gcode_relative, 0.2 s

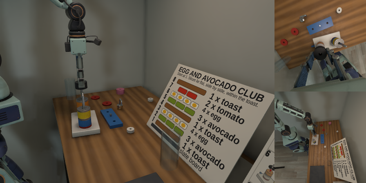R 350 -95 190, 0 1 -100, -48 -88 0, 50. Base. Camera -108 -864 452, 68 65 -34, 69 -73 1

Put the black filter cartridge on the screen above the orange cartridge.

G91 G1 X0.1 Y0.0 Z-17.7 A0.0 B0.0 C0.0 S38.2
